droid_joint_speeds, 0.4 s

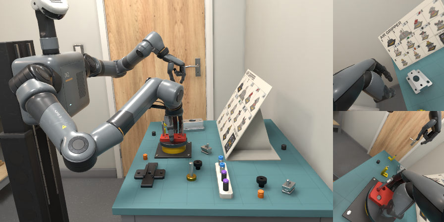R joints 37 36 -33 113 75 -83 -31, 504 -29 67, 2 0 -100, -1 100 0, 46, tips 17 13 124, 26 76 125, 6 76 124, -15 76 121. L joints 23 75 -6 135 58 -92 59, 515 289 224, 1 0 -100, -98 -17 -1, 8, tips 17 -29 124, 25 -64 125, 6 -43 75, -13 -40 67. Torso joints 627. Base. Camera 595 -1046 467, -10 95 -28, 99 9 -6

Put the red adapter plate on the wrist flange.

[0.00, 0.00, 0.00, 0.00, 0.00, 0.00, 0.00, 0.41, -0.006, -0.086, 0.015, 0.004, 0.056, 0.007, 0.000, 0.039, 0.005, -0.002, 0.023, 0.001, 0.00, 0.00, 0.00, 0.00, 0.00, 0.00, 0.00, 0.91, 0.000, 0.000, 0.000, 0.000, 0.000, 0.000, 0.000, 0.000, 0.000, 0.000, 0.000, 0.000, 0.000, 0.000, 0.000, 0.000]
